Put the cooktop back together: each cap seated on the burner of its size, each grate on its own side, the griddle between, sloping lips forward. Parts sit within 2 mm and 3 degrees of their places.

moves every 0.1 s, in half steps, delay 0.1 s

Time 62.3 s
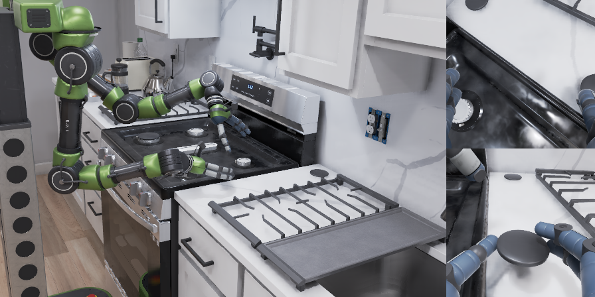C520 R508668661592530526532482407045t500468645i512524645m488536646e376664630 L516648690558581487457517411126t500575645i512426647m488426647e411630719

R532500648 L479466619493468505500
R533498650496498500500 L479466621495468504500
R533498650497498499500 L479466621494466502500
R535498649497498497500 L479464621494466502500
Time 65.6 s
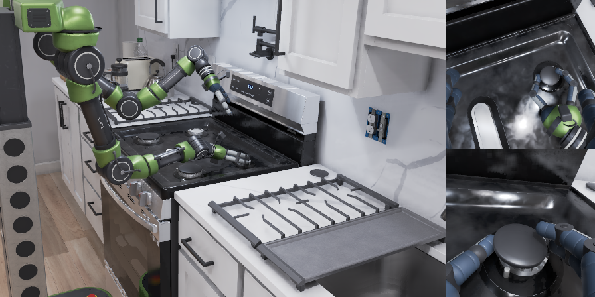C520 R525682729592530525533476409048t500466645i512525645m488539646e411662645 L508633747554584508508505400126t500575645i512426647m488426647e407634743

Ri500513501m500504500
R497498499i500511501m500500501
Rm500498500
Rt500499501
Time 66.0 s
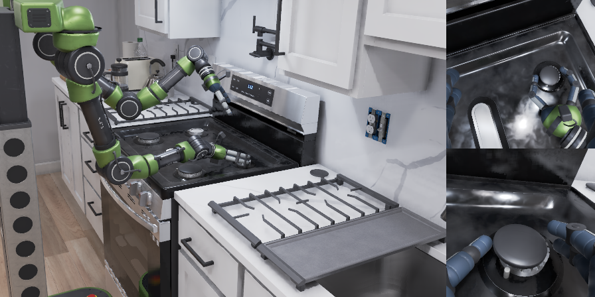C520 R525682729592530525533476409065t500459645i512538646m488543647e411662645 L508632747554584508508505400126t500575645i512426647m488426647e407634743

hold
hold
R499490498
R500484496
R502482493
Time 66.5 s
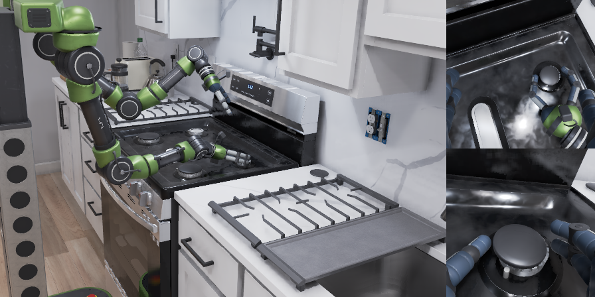C520 R525681729592530525533476409066t500458646i512540646m488541646e411662645 L508632747554584508508505400126t500575645i512426647m488426647e407634743

R503486490
R503492490
R503496490
hold
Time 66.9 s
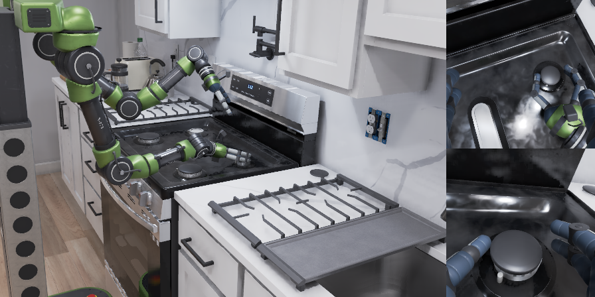C520 R526680727592530525533476409066t500458646i512540646m488541646e411662644 L508632747554584508508505400126t500575645i512426647m488426647e407634743

hold
hold
R497498499
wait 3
R496472501t500496500i500505500m500504500
R498444501500502500500t500491500i500510500m500509500
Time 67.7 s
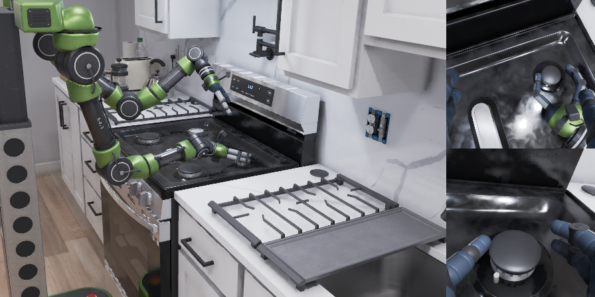C520 R526680727592530525533476409066t500458646i512540646m488541646e411662644 L508632747554584508508505400126t500575645i512426647m488426647e407634743

R516424479503506501500
R539422449506512500500
R563432418509518501500i500502500
R577444403510522503500
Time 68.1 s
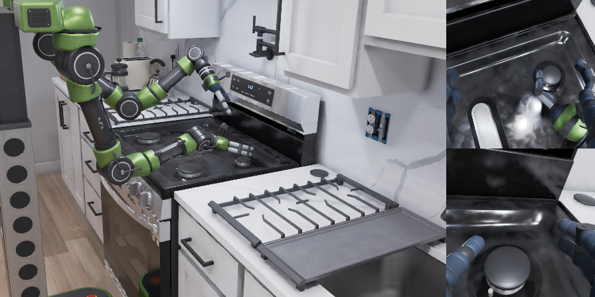C520 R528670724593530523530477408083t500450646i512549646m488549647e412661644 L508632747554584508508505400126t500575645i512426647m488426647e407634743

R584452394510522503500
R585456391511522502500
R591456395511522500500
R596458404509518501500
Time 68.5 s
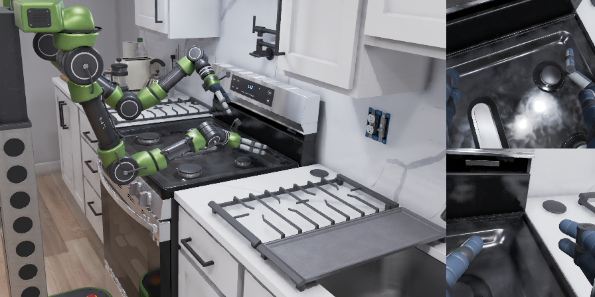C520 R541662708594530514520483404084t500449646i512550646m488550647e417660643 L508632747554584508508505400126t500575645i512426647m488426647e407634743

R608464419504514500500
R620468433
R627470446
R625472453
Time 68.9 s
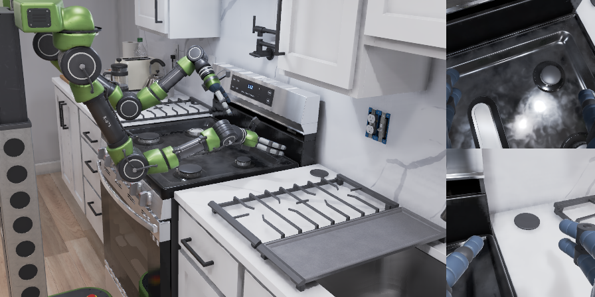C520 R558656694595530507512486402084t500449646i512550646m488550647e428657643 L508632747554584508508505400126t500575645i512426647m488426647e407634743

R607476460500500500500
R584480468
R550486479
hold
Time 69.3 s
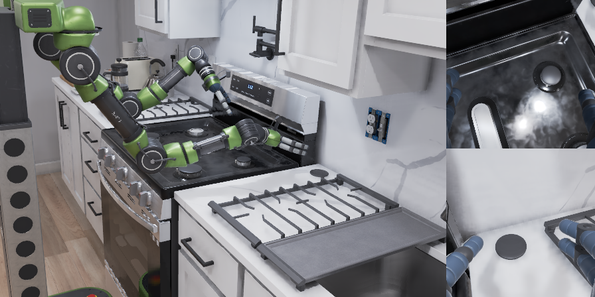C520 R577653687595530507511487402084t500449646i512550646m488550647e443648643 L508633747554584508508505400126t500575645i512426647m488426647e407634743

hold
L496498501
hold
R498498501
R498502501 L496502501
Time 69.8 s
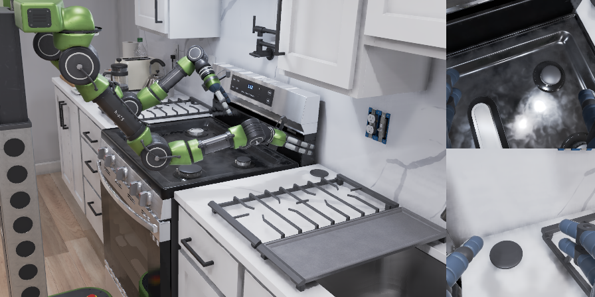C520 R580652685595530507511486402084t500449646i512550646m488550647e446646643 L508632747554584508508505400126t500575645i512426647m488426647e407634743

R498514501e504514500 L496516501e503514501
R496534501e503532501 L496534501e503532501
R496552501e503548501 L498552501e501548502
R498562501e503554501 L498562501e500556500
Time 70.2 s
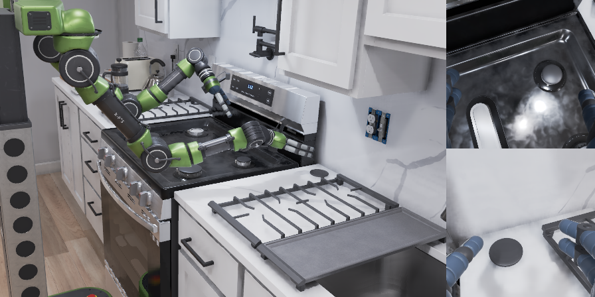C520 R580656685595530507511486402084t500449646i512550646m488550647e446648643 L508636747554584508508505400126t500575645i512426647m488426647e407636743

R498562501e503554501 L498562501e500556500
R497552499e503554501 L496554500e503554501
R496534500e504546500 L496536500e507542502
hold
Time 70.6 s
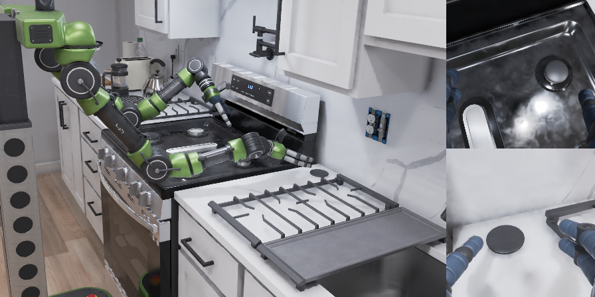C520 R580666686595530507511486402084t500449646i512550646m488550647e446657643 L508646747554584508508505400126t500575645i512426647m488426647e406645743

hold
hold
hold
R514498508500492500500
R532500516500484500500
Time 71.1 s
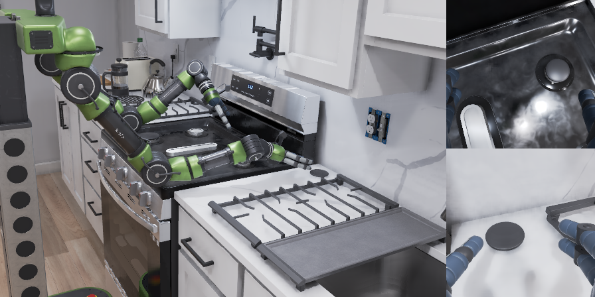C520 R580667685595530507511486402084t500449646i512550646m488550647e446661643 L508647747554584508508505400126t500575645i512426647m488426647e407648743

R550498526500476500500
R561498531502472499500
R557498527502472499500
R547496523502476499500
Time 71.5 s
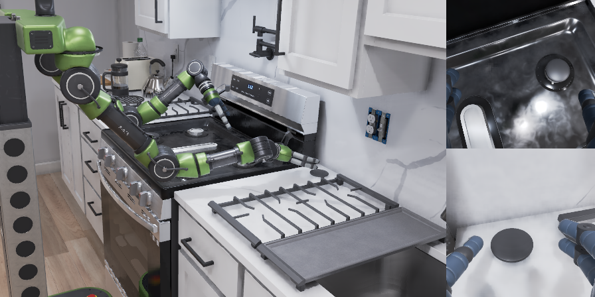C520 R587667689594530517522486403084t500449646i512550646m488550647e454655643 L508647747554584508508505400126t500575645i512426647m488426647e407648743

R527496515
R512494508500492500500
hold
hold
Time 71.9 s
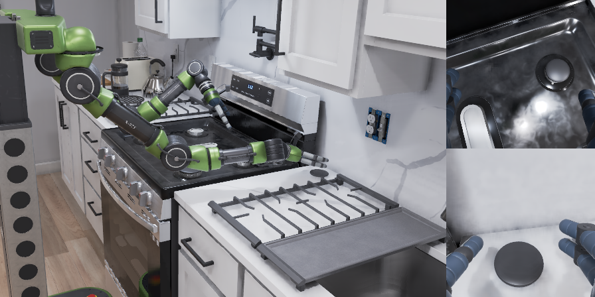C520 R593667692592530527531487406084t500449646i512550646m488550647e462646643 L508647747554584508508505400126t500575645i512426647m488426647e407648743

hold
R496498500
R501510502
R510528505
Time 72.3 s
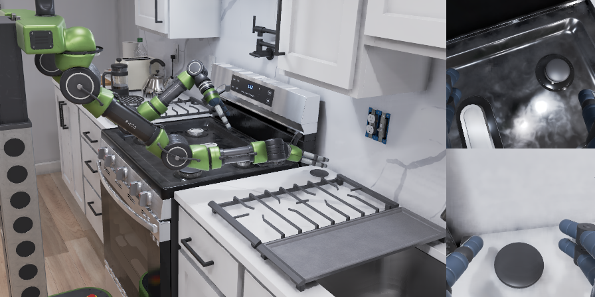C520 R594667692592530527532487406084t500449646i512550646m488550647e463645643 L508647747554584508508505400126t500575645i512426647m488426647e407648743

R515544507
R513548506
R508544503
R501540502
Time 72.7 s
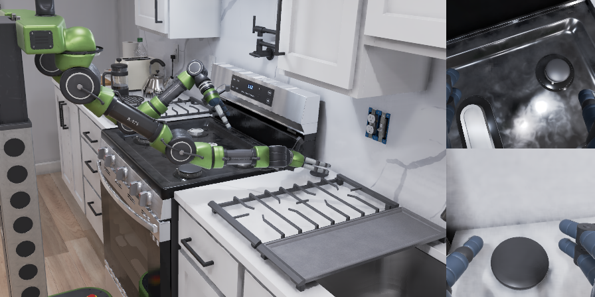C520 R596674693592530527532487406084t500449646i512550646m488550647e466641644 L508647747554584508508505400126t500575645i512426647m488426647e407648743

R496530500
R496518500
hold
hold
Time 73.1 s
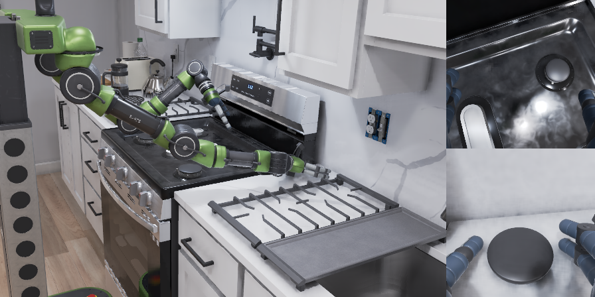C520 R597679693592529527532487406084t500449646i512550646m488550647e469637645 L508647747554584508508505400126t500575645i512426647m488426647e407648743

hold
hold
Rt500503500i500495500m500496500
Rt500511500i500488500m500488500 L498498501
Ri500488500m500488500
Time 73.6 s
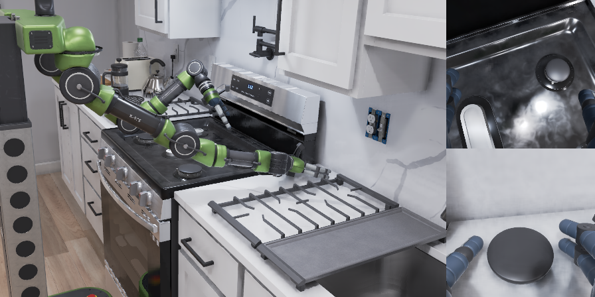C520 R597679693592529528532488406083t500449646i512549646m488550647e470636645 L508647747554584508508505400126t500575645i512426647m488426647e407648743

Rt500511500i500495500m500495500
Rt500505500i500496500
Rt500502500i500499500m500498500
Rt500505500i500496500m500494500
Rt500508499i500494500m500491500
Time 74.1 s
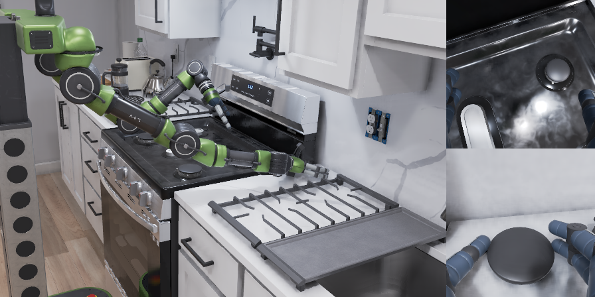C520 R597679694592529527532487406066t500457646i512538646m488542647e470636645 L508647747554584508508505400126t500575645i512426647m488426647e407648743

hold
Rt500510498i500495499m500491499
Rt500510499i500496499m500490499
Rm500489499
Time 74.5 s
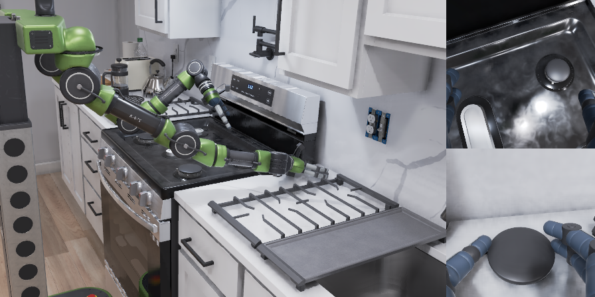C520 R597679694592530527532487406060t500459645i512532646m488541647e470636645 L508647747554584508508505400126t500575645i512426647m488426647e407648743

Ri500498500m500488499
hold
Rt500508499m500490499
R482500492499496503500 L501500491500502500500
R462500478498490505500t500507500i500501500m500491499 L505504473500506500500
R442500464496482506500t500506500 L509506456502510499500
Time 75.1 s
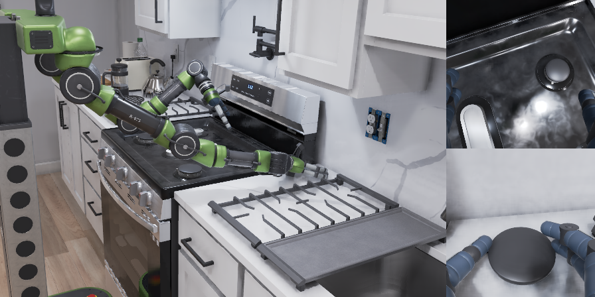C520 R596679693591530528533487406059t500460645i512530646m488541647e469636645 L508647747554584508508505400126t500575645i512426647m488426647e407648743

R425500454497478508500m500491499 L509508445504512499500
R417500450497476508500i500501500 L510508441504514499500
R414500449497474508500m500489499 L512510442504514499500
R415500451495476508500 L512510442504514499500
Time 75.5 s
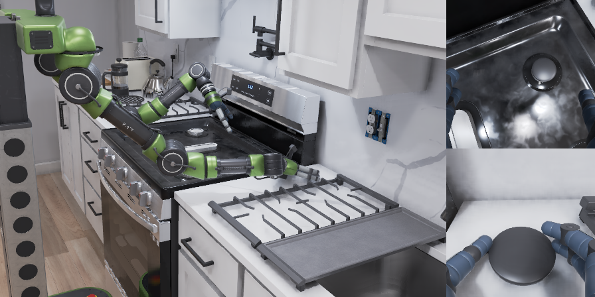C520 R586679687586534538544487411059t500460645i512531646m488542647e460649639 L510649738555583506501507400126t500575645i512426647m488426647e408648739

R414500449496478506500 L512510442504514499500
R413500450496482506500 L512510442503514497500
R408500449 L512510442503514497500
R406500448497492503500 L510510443503514497500
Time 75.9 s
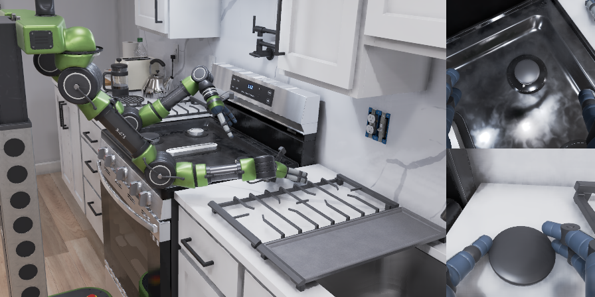C520 R573679679580537547554488417059t500460645i512531646m488542647e452658633 L512651729556583503493509401126t500575645i512426647m488426647e409648735

R402500449 L510508443504516499500
R401500448 L510510443504514499500
R402500449 L512510440504514499500
R404502449 L512510442504514499500
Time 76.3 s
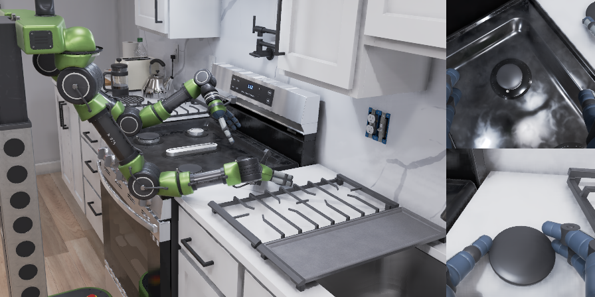C520 R558679671579538548556488418059t500460645i512531646m488542647e439667630 L515652719557582501485511402126t500575645i512426647m488426647e410647731

R404500449 L512510442503514497500
R404502449499500498500 L513510439503514497500
R404502451499502498500 L514514430503516497500
R407502452501504497500 L519516416504518499500
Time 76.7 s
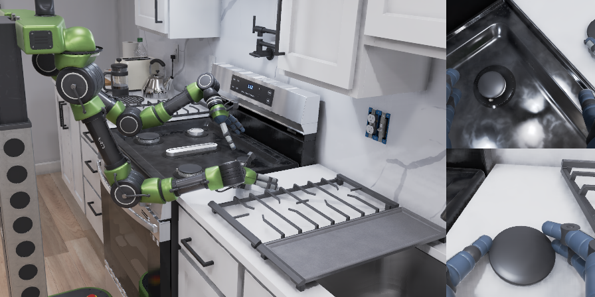C520 R543679663579537548556488418059t500460645i512531646m488542647e426673627 L517654709558582498478513403126t500575645i512426647m488426647e411646727

R410502455501506497500 L523522397504520499500
R410502455500508496500 L529526384506522498500
R411500457500508496500 L530528375505522496500
R411500457502510493500 L531528373505524496500
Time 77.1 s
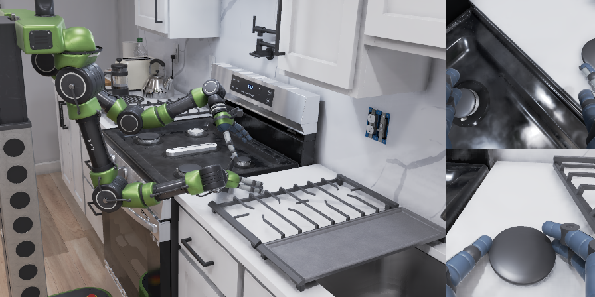C520 R530679655582535546552488416059t500460645i512531646m488542647e412677626 L522658693558581494467516407126t500575645i512426647m488426647e414642721

R413502456502510493500 L531526373505524496500
R416500459502510493500 L529524384505522496500
R423500461502510495500 L523520402505518496500
R437500470 L514516429503514497500
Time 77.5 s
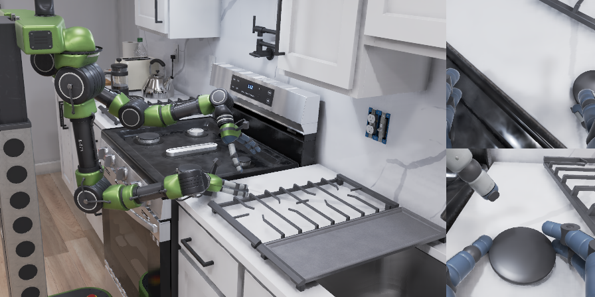C520 R517679648585531542547487413059t500460645i512531646m488542647e397680628 L527663673558581489456519412126t500575645i512426647m488426647e418633712

L506508459
hold
hold
L498498501500500500500
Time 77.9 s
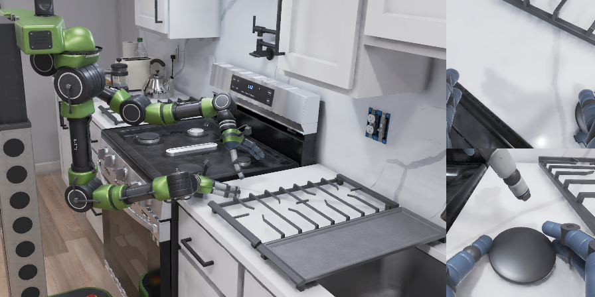C520 R511679645587530540545487412059t500460645i512531646m488542647e389680630 L529664666558580487453521414126t500575645i512426647m488426647e421628707

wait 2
Rt500504500m500492499
Rt500502500m500497500
Rt500499500i500501500m500501500
Rt500498500i500502500m500502500
Rt500496500i500504500m500503500
Rt500495500i500505500m500504500
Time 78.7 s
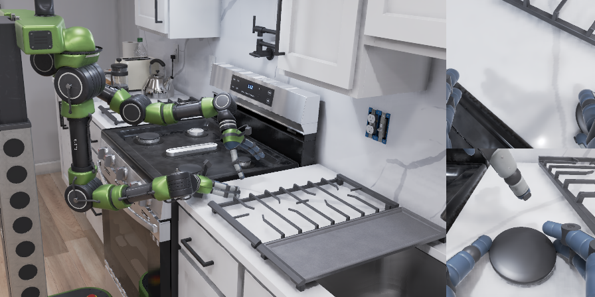C520 R511679645587530540545487412062t500459645i512532646m488544647e389680630 L529664666558580487453521414126t500575645i512426647m488426647e421628707

Rt500492500i500513501m500506500
Rt500491500m500503500
R496500501t500491500m500499500
Rt500492500
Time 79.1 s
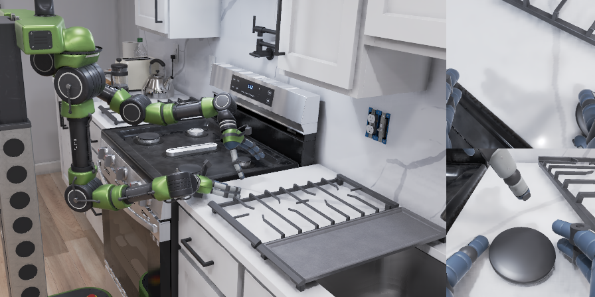C520 R511679645587530540545488412075t500454646i512544647m488548647e389680630 L529664666558580487453521414126t500575645i512426647m488426647e421627707

hold
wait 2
R496500501 L492514495
R496500500 L486530490
Rt500496499 L483538489
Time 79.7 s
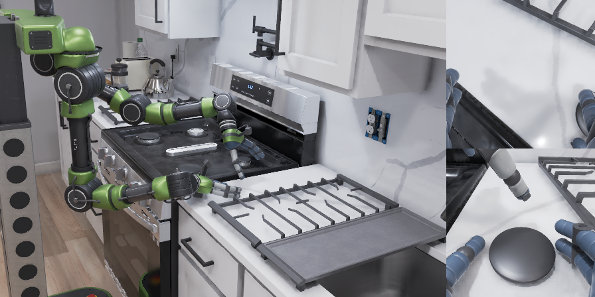C520 R511679645587530540545488412078t500451646i512545647m488546647e389680630 L529665666558580487453521414126t500575645i512426647m488426647e421628707

R495498498 L486534492
L492526497
R493496498t500499500 L493524498
L496520500
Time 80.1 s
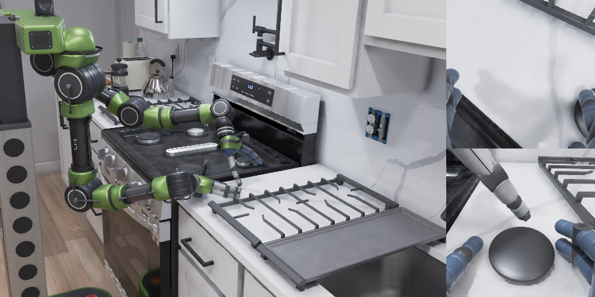C520 R511679645587530540545488412080t500449645i512545647m488546647e389680630 L527671664558580487453521414126t500575645i512426647m488426647e419631707

R496496500t500501500 L496518500
R497496499499500498500
Rt500503500 L496510501
Rt500504501
